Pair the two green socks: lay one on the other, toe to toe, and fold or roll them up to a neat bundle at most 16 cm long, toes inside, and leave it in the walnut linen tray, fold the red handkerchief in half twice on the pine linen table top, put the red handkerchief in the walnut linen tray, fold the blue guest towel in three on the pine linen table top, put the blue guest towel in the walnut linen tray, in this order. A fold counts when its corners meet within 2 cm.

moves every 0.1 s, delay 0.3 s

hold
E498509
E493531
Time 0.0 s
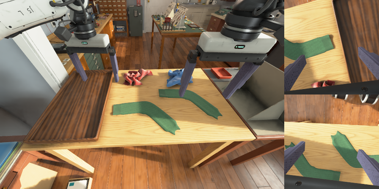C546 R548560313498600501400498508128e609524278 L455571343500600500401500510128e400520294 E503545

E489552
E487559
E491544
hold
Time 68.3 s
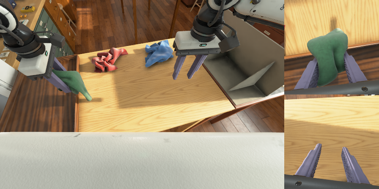C560 R539585323498600500400498494049e607528289 L422591316496600505517505402047e369535264 E500560

L464497519502500502500
L464498519502500502500
L464498518502499502500
L465499517502499502500
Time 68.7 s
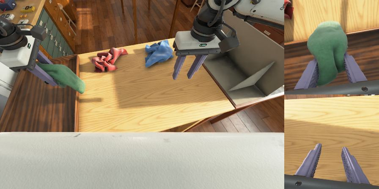C560 R539585323498600500400498494049e607528289 L407590324493600507518508402047e366534259 E500560

L466500517503500502500
L469500517
L472500517502499502500
L475500517502499503500
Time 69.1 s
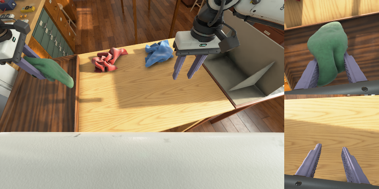C560 R539585323498600500400498494049e607528289 L391589331491599510519511402047e366534257 E500560

L476501516502500503500
L476502517502501503500
L475504518502501503500
L476505518502500503500
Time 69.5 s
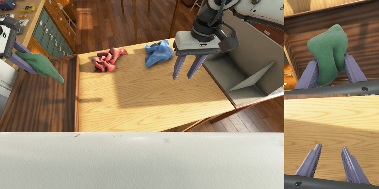C560 R539585323498600500400498494049e607528289 L379589339489599512519514403047e366534258 E500560

L476505518503500503500
L477505518503500503500
L476506517502500503500
L477506517502500503500
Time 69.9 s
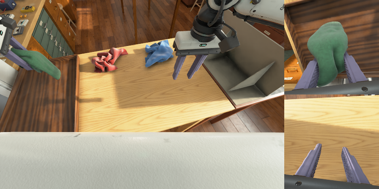C560 R539585323498600500400498494049e607528289 L369591346485598515518517403047e368535262 E500560

L478505517503500503500
L481504515503501503500
L482504513502501503500
L485504512502500503500
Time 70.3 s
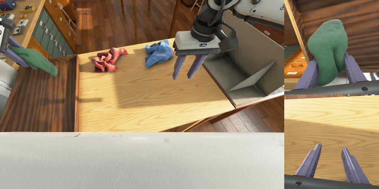C560 R539585323498600500400498494049e607528289 L359594354481597517517521404047e370536267 E500560

L488503510502500503500
L494502505
hold
hold
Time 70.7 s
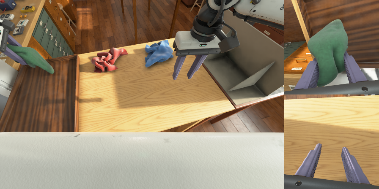C560 R539585323498600500400498494049e607528289 L351596360478595520515524404047e373537271 E500560

hold
hold
hold
hold
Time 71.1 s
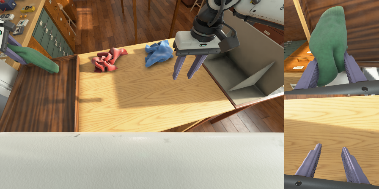C560 R539585323498600500400498494049e607528289 L351596360477595521514525404047e374537272 E500560

hold
hold
hold
hold
